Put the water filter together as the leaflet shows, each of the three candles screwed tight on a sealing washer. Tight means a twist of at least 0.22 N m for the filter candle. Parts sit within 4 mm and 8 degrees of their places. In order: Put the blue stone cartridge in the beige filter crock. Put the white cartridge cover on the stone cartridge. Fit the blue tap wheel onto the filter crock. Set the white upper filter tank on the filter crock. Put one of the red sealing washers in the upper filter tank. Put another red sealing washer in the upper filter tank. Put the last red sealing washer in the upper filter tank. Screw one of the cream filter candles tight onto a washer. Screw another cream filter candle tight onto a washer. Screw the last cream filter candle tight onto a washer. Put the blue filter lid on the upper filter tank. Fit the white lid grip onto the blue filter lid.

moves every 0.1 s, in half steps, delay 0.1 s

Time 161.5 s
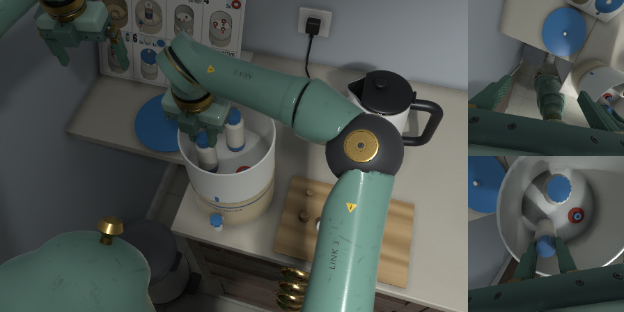C559 R475670359499600500594501465029e533609316 L426643388499600501599501487110e381609335

R500502500
hold
R500498500500500500500
hold
hold
R501498497
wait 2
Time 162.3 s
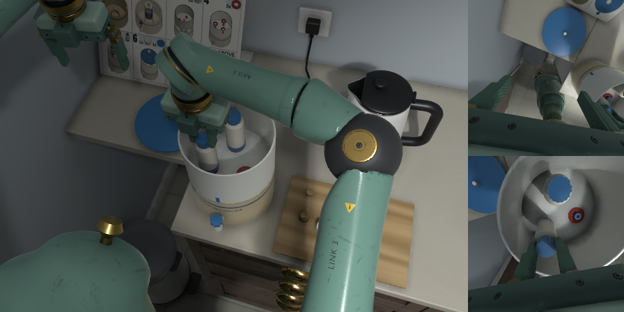C559 R475670359500600500594500465029e533609316 L426643388499600501599501487110e381609335

R499498498500504500500
R499500498500534500500
R499500498500570500500
R499500498500590500500
R499502498500594500500
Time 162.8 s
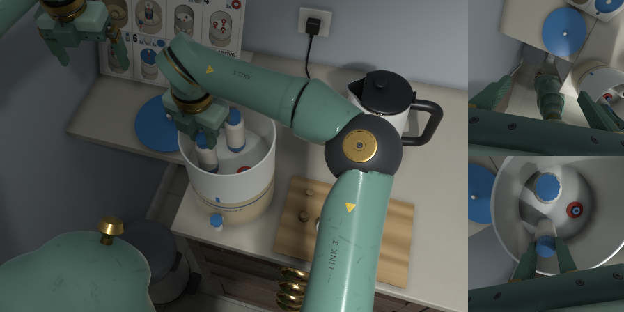C559 R475670359500600500581500442029e533609316 L426643387499600501599501487110e381609335

R499500498500592500500
R499500498500592500500
R499500498500594500500
R499500498500594500500
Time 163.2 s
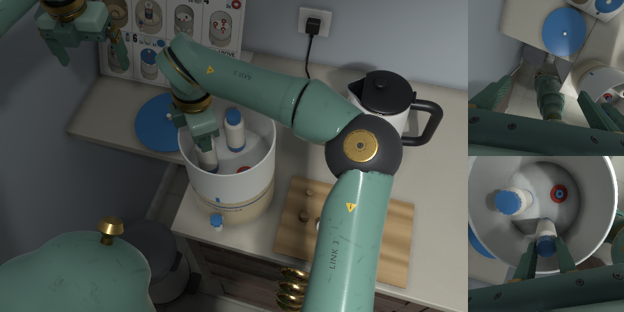C559 R475670359500600500525500403029e533610316 L426643388499600501599502487110e381609336

R499502498500594500500
R499500498500594500500
R499500498500592500500
R499500498500592500500
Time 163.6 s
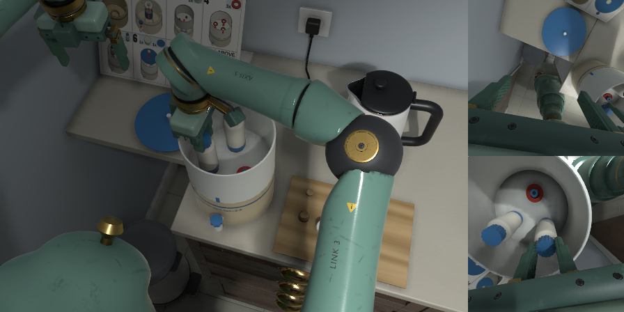C559 R474670359500600500457500410029e533610317 L426643387499600501599501487110e381609335

R499500498500594500500
R499500498500594500500
R499500498500592500500
R499500498500592500500
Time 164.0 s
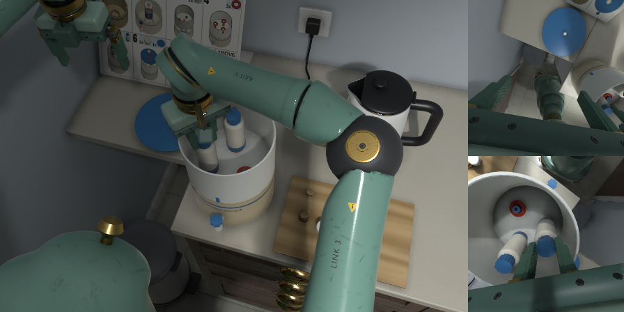C559 R474670359501600500409500459029e534611317 L426643387499600501599501487110e381609335

R499500498500594500500
R499500498500594500500
R499500498500594500500
R499500498500594500500
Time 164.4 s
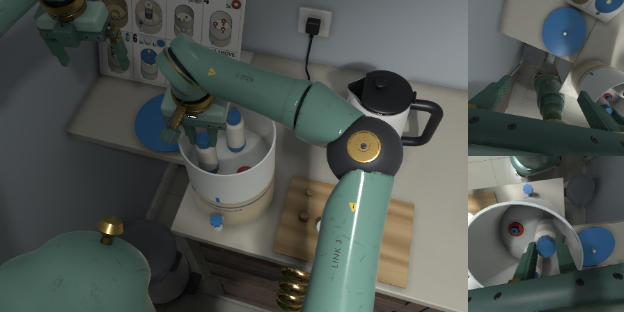C559 R475670359500600500404500527029e534612317 L426643388499600501599501487110e381609335

R499500498500592500500
R499500498500592500500
R499500498500594500500
R499500498500594500500
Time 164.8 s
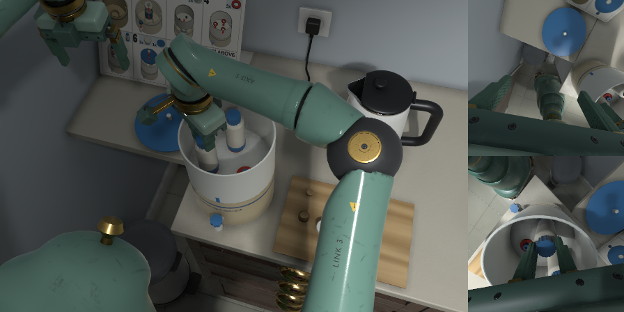C559 R475670359500600500443500582029e534613318 L426643388499600501599501487110e381609335

R499500498500592500500
R499500498500592500500
R499500498500594500500
R499500498500594500500
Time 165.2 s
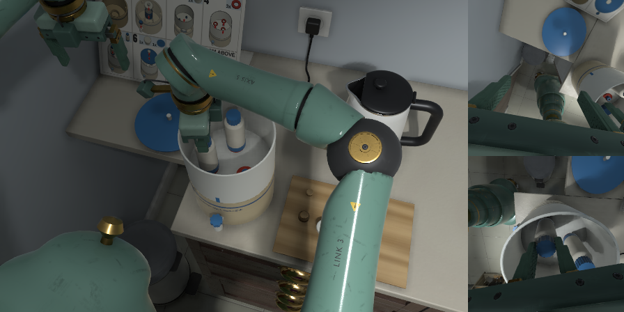C559 R475670359500600500509500600029e534615318 L426643387499600501599502487110e381609335

R499498498500594500500
R499500498500588500500
R499500498500558500500
hold
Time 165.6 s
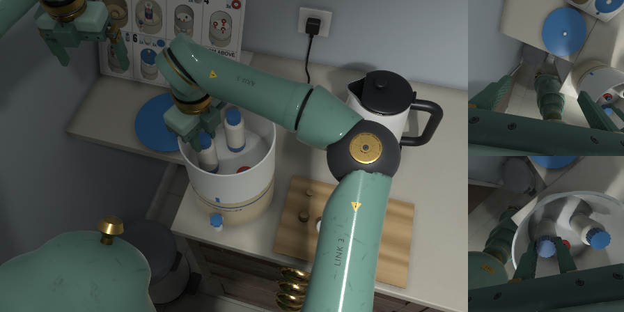C559 R475671359500600500570500571029e535616319 L426643388499600501599501487110e381609335

R499498498500504500500
hold
R499500498500500500515
R499500498500500500510
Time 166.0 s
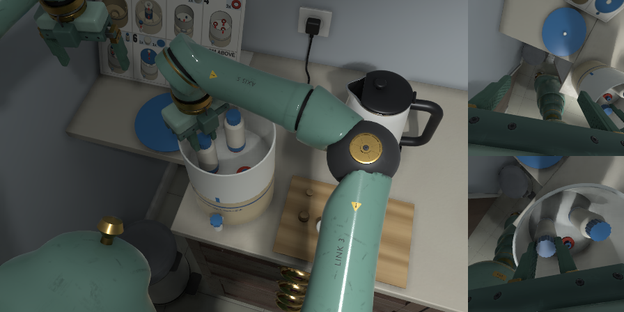C559 R475671359500600500577500564029e535617319 L426643388499600501599502487110e381609335

hold
hold
R502498499500496500500
R502498499500460500500
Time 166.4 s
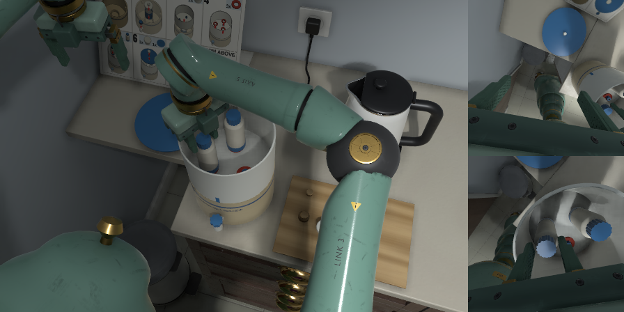C559 R475671359500600500577500564039e535617319 L426643388499600501599501487110e381609335

R500500500500418500500
R499500498500396500500
R499500498500392500500
R500498500500392500500
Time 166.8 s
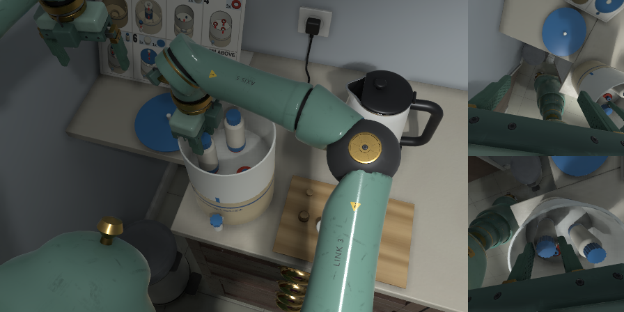C559 R475671359500600499527501596039e534615318 L426643388499600501599501487110e381609335

R500498500500392500500
R501498497500392500500
R501500497500392500500
R500500500500394500500
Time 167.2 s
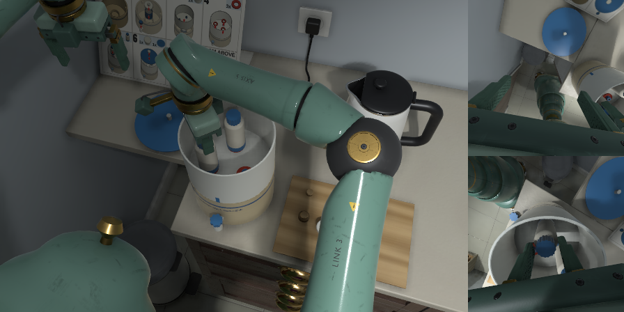C559 R475671359500600499449501586039e534614318 L426643388499600501599501487110e381609335

R499498498500394500500
R499498498500392500500
R499498498500392500500
R500498500500392500500
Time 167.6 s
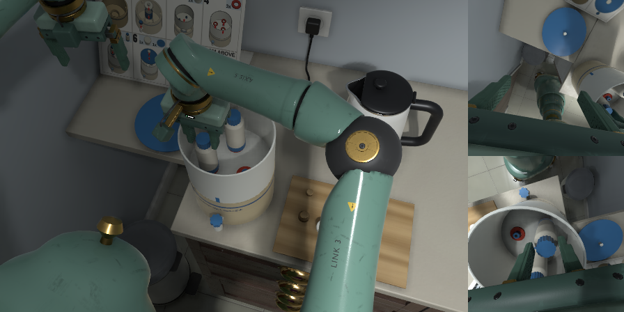C559 R475671359501600499403501523039e534612317 L426643387499600501599501487110e381609335

R500498500500392500500
R499500498500392500500
R499500498500392500500
R502498499501394502500
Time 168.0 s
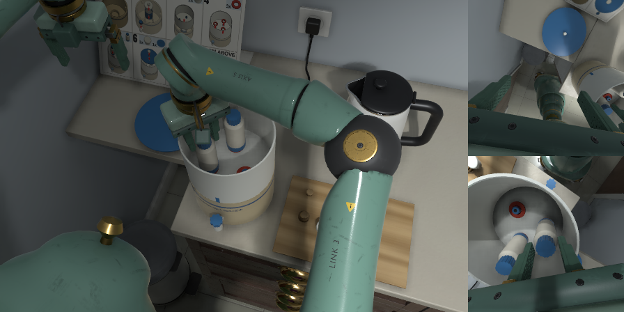C559 R474671359501600500416501446039e533611317 L426643388499600501599501487110e381609335

R502498499501394502500
R502498499500392500500
R499500498500392500500
R499500498500392500500
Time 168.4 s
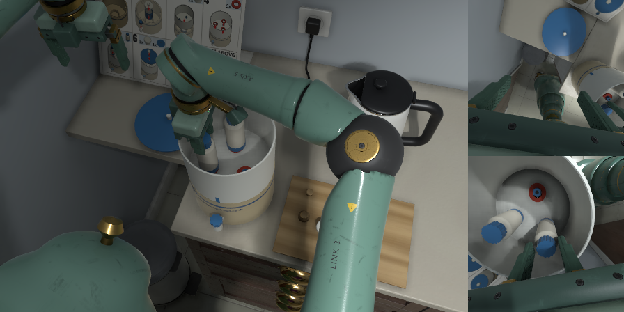C559 R475670359500600501481501402039e533610316 L426643387499600501599502487110e381609335

R502500499500392500500
R502498499500392500500
R499498498500394500500
R497498499500394500500
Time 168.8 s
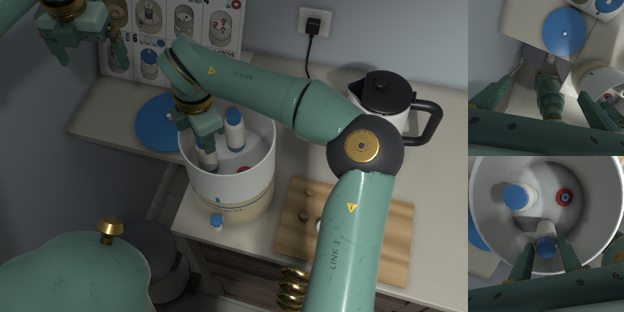C559 R475671359500600501558501418039e533609316 L426643387499600501599501487110e381609335

R499498498500398500500
R500498500500432500500
R502500499500474500500
R499500498
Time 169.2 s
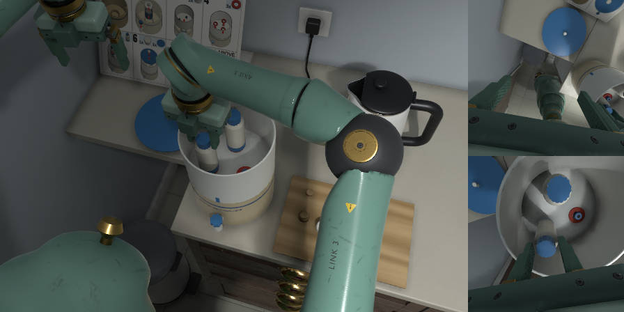C559 R475670359499600501594501465039e533609316 L426643387499600501599501487110e381609335

hold
hold
R502498499500500500461
hold
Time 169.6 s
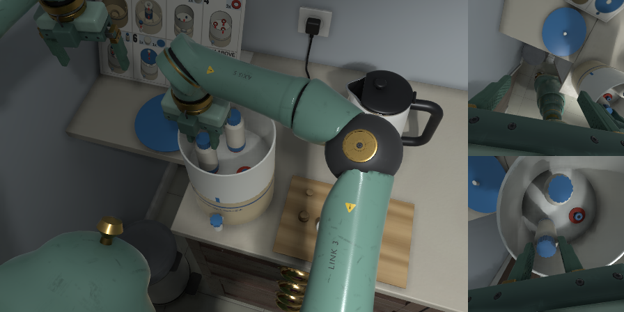C559 R475671359499600500594501465039e533609316 L426643387499600501599501487110e381609335

hold
hold
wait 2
R499500498500518500500
R499500498500554500500
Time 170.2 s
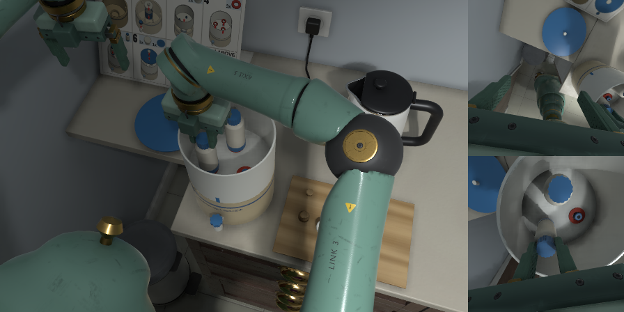C559 R475671359499600500593501464029e533609316 L426643387499600501599501487110e381609335

R499502498500582500500
R499502498500592500500
R499502498500594500500
R499502498500594500500
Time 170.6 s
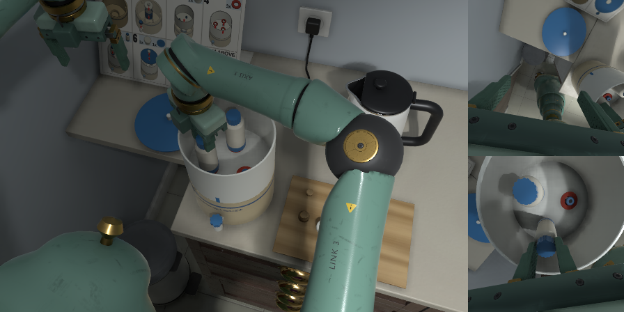C559 R475671359500600501557501418029e533609316 L426643387499600501599501487110e381609335

R499502498500592500500
R499502498500592500500
R499500498500592500500
R499502498500594500500
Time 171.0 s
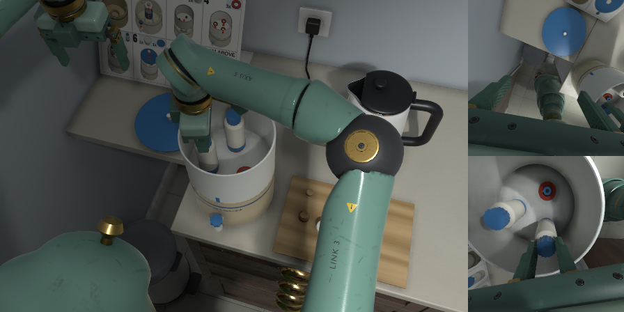C559 R475671359500600501491501400029e533610316 L426643387499600501599502487110e381609335

R500502500500594500500
R500502500500592500500
R500502500500592500500
R500500500500594500500
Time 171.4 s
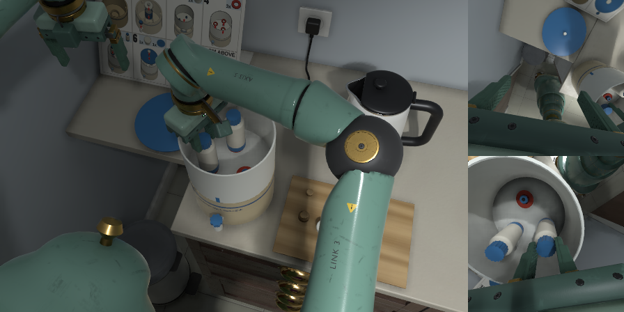C559 R475671359501600501429501430029e533610317 L426643387499600501599501487110e381609335

R500500500500594500500
R500502500500594500500
R500502500500594500500
R500500500500592500500
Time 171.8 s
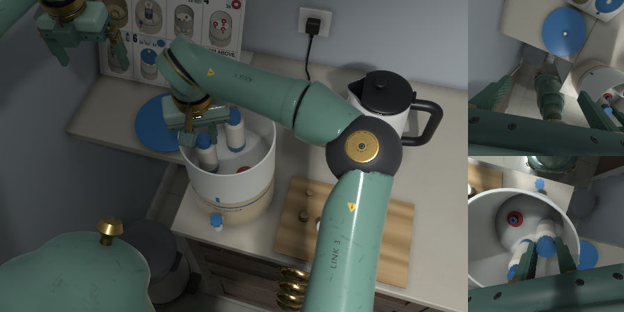C559 R475671359501600500400501492029e533611317 L426643387499600501599501487110e381609335

R500502500500592500500
R500502500500594500500
R500502500500594500500
R500500500500594500500
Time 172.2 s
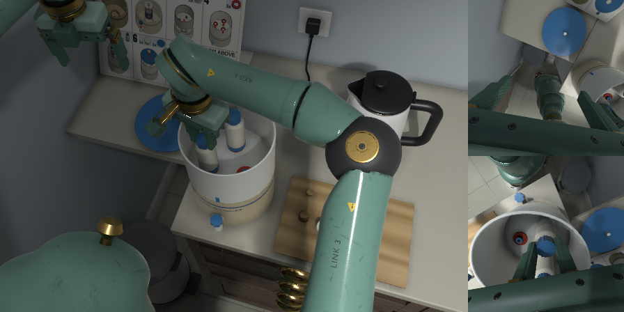C559 R475671360501600499419501558029e534612317 L426643387499600501599501487110e381609335

R502500499500594500500
R502502499500594500500
R501502497500592500500
R499500498500592500500
